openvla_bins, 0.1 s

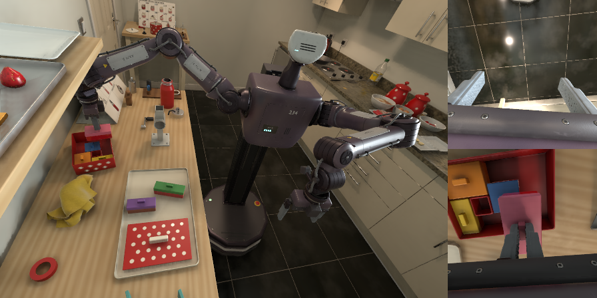R -546 -99 901, -16 73 66, -41 -66 63, 9. L 250 232 712, -17 73 66, 99 11 13, 110. Base. Camera 739, 17 -73 -66

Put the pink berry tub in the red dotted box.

122 125 131 129 127 126 0 128 128 128 128 128 128 255 128 128 128
